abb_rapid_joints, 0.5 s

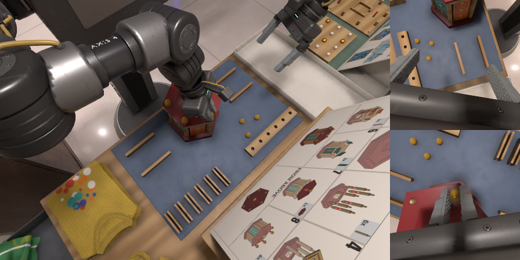R joints 104 5 -102 109 -68 -9 161, 501 14 173, 29 19 -94, 53 -85 -1, 17. L joints 109 51 -107 102 -62 38 31, 493 251 230, -15 -54 -83, -88 45 -13, 110. Torso joints 725. Base. Camera 666 -186 703, -28 23 -93, 67 74 -1
T_ROB_R: MoveAbsJ [104.0,5.5,-102.0,108.5,-68.5,-9.3,160.9], vmax, fine, tool0;
T_ROB_R: g_MoveTo 16.7;
T_ROB_L: MoveAbsJ [108.7,50.8,-107.1,102.4,-61.6,37.6,31.3], vmax, fine, tool0;
T_ROB_L: g_MoveTo 109.9;
Set_torso [725.1];
Set_base [0.0,0.0,0.0];

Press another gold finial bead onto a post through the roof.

T_ROB_R: MoveAbsJ [103.6,5.1,-103.5,108.1,-67.1,-9.9,160.5], vmax, fine, tool0;
T_ROB_R: g_MoveTo 0.3;
T_ROB_L: MoveAbsJ [108.4,50.7,-107.2,102.1,-61.5,37.6,31.0], vmax, fine, tool0;
Set_torso [727.4];
